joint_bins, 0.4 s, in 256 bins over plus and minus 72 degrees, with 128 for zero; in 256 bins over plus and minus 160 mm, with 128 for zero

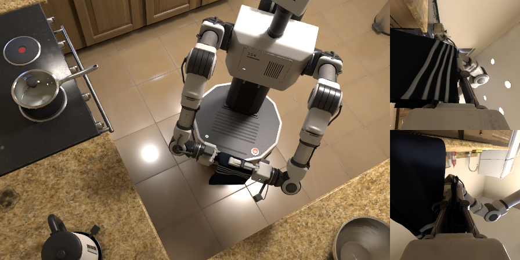R joints 128 -4 93 -89 86 35, 594 -7 1021, 0 100 -8, -100 0 0, 4. L joints 129 -7 86 100 -93 -47, 619 -21 1089, 0 -100 9, 0 9 100, 3. Torso joints 561. Camera 1111 -108 2317, -42 -6 -91, -29 95 8

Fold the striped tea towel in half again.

133 127 135 129 128 151 16 128 128 128 127 128 130 0 128
